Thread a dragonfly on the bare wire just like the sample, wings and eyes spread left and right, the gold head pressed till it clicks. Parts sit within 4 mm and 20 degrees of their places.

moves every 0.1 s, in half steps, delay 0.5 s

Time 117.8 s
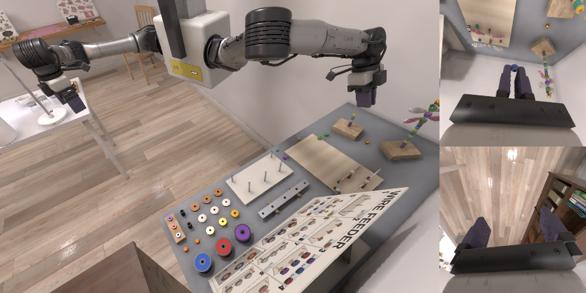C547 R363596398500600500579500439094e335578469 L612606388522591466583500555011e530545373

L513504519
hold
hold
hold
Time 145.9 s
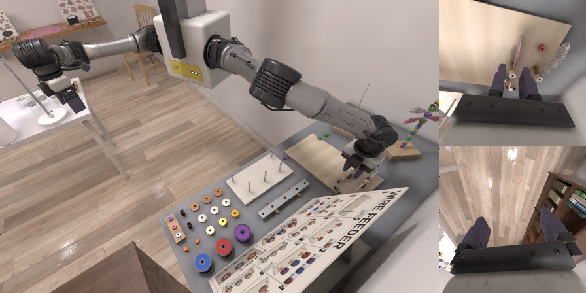C547 R363596398500600500579500439094e335578469 L601655352500600500555500417028e529570364

hold
hold
hold
hold
hold
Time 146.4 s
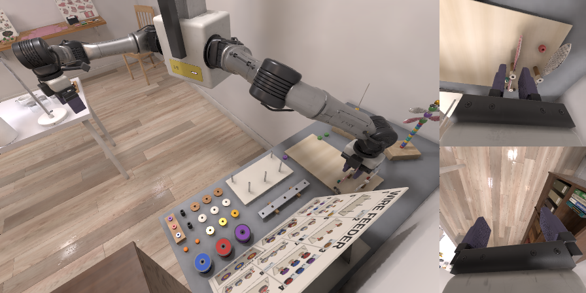C547 R363596398500600500579500439094e335578469 L601655352500600500555500417017e529571364

L500500500500494500500
L500500500500488500500
L500500500500482500500
L500500500500476500500
L500500500500474500500
L500500500500474500500
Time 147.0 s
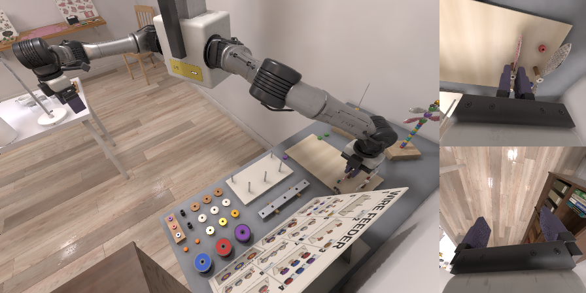C547 R363596398500600500579500439094e335578469 L601655352500600500555500417011e529571364

L500500500500480500500
L500500500500486500512
hold
L500500500500498500500
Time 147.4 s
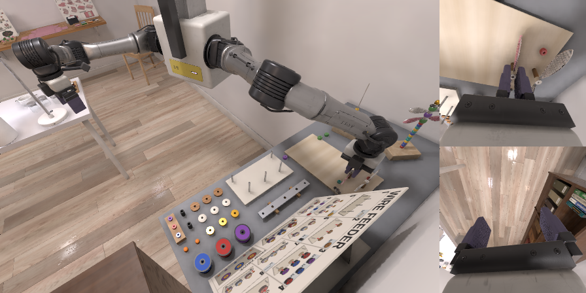C547 R363596398500600500579500439094e335578469 L601655352500600500566500425011e529571364

hold
L500496500
L500480500
L500464500500498500500
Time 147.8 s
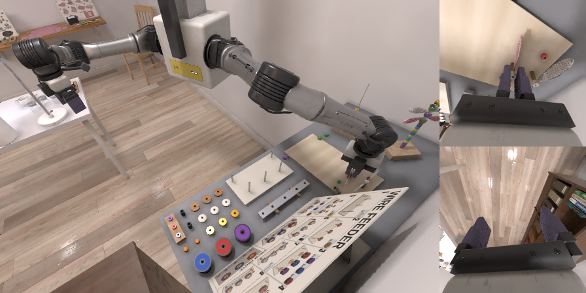C547 R363596398500600500579500439094e335578469 L601655352500600500577500436011e528572363

L499460497500490500500
L496466499500478500500
L494480498500470500500
L491494497500466500500
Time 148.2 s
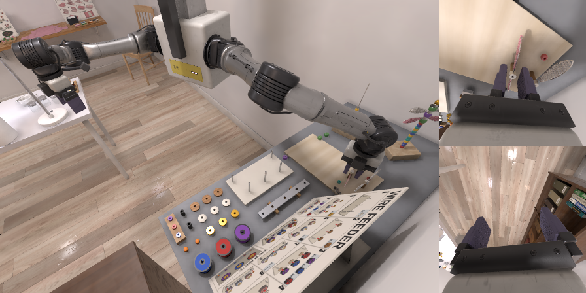C547 R363596398500600500579500439094e335578469 L601654352500600500578500437023e528572363

L491500497500464500500
L491502497500462500500
L491502497500462500500
L489502496500464500500
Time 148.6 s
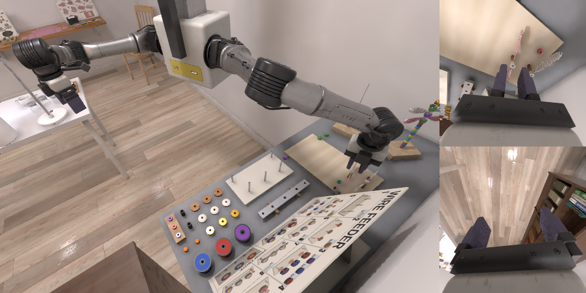C547 R363596398500600500579500439094e335578469 L600647352500600499583500444023e526569363

L489502496500464500500
L491502497500464500500
L491504497500464500500
L491504497500462500500
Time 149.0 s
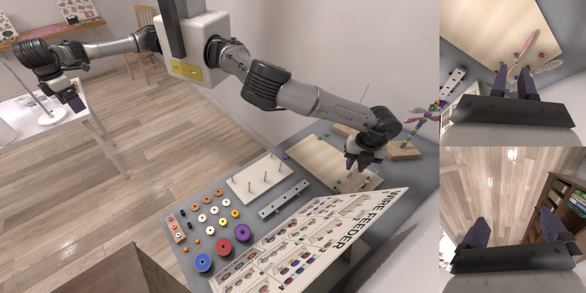C547 R363596398500600500579500439094e335578469 L598646351501600499596499472023e522570362

L489504496500462500500
L489502496500464500500
L491502497500464500500
L492504497500464500500
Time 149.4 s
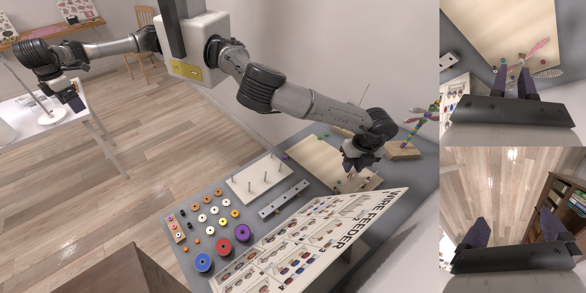C547 R363596398500600500579500439094e335578469 L596646351501600500600499496023e520571362

L491506497499464502500
L491504497499464502500
L491504497500464500500
L491506497500464500500
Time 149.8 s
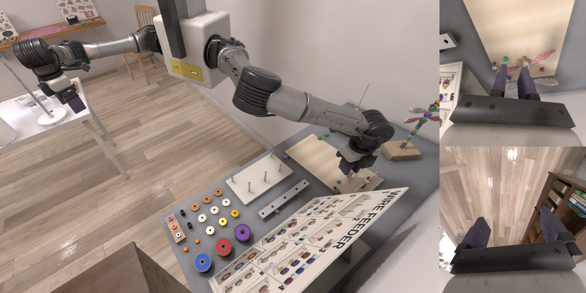C547 R363596398500600500579500439094e335578469 L594647350501600500597499525023e517573361

L492508497500464500500
L494508498500466500500
L494508498500474500500
L496508499500484500500
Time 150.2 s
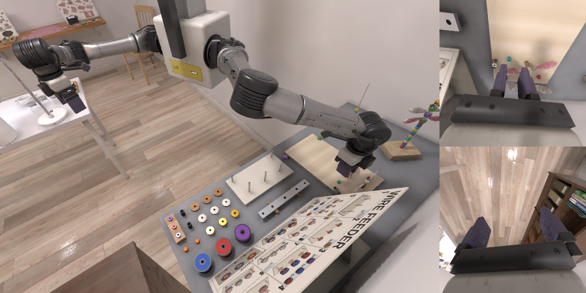C547 R363596398500600500579500439094e335578469 L592648349500600500586500551023e516574360

L498504499500492500500
hold
hold
L500508500500500500496
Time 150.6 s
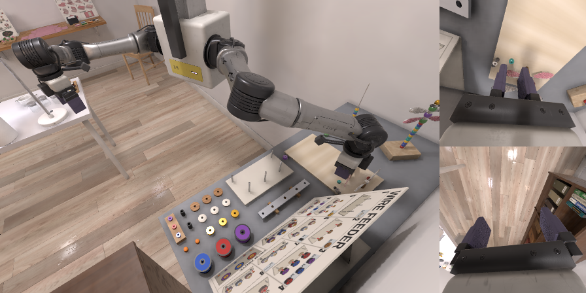C547 R363596398500600500579500439094e335578469 L590650349500600500569500572023e514576360

L497518501
L499526502
L500532500
L500532500
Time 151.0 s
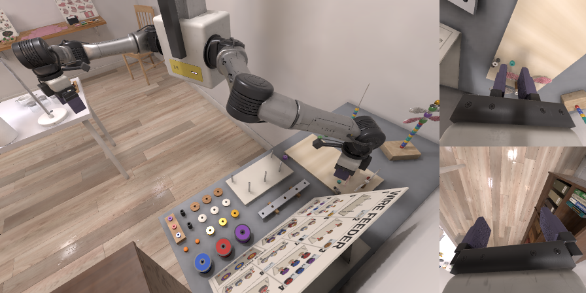C547 R363596398500600500579500439094e335578469 L589651348500600500563500578023e513577360

L499530502
L500526500
L500520500
L500510500
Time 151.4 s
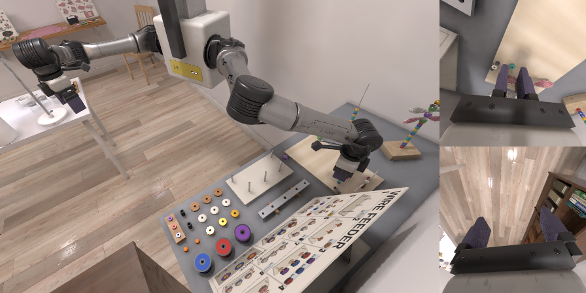C547 R363596398500600500579500439094e335578469 L589654349500600500563500578019e514578360

hold
hold
L500500500500500500490
hold
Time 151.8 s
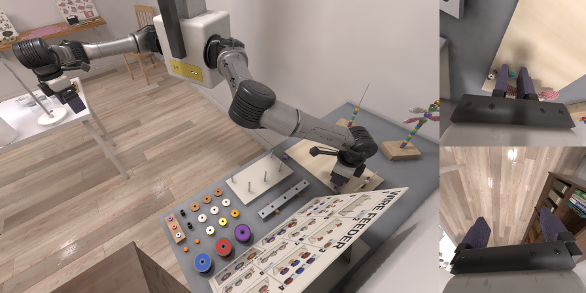C547 R363596398500600500579500439094e335578469 L589661349500600500563500578019e515582359

hold
hold
hold
hold
hold
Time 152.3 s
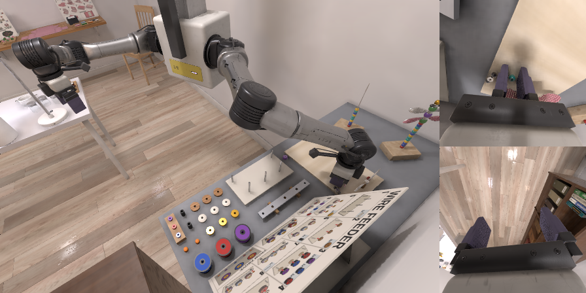C547 R363596398500600500579500439094e335578469 L589662349500600500563500578019e515583359

L500500500500500500497
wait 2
L500484500
L500466500
L501454498
L500448500
L504442508502502501500
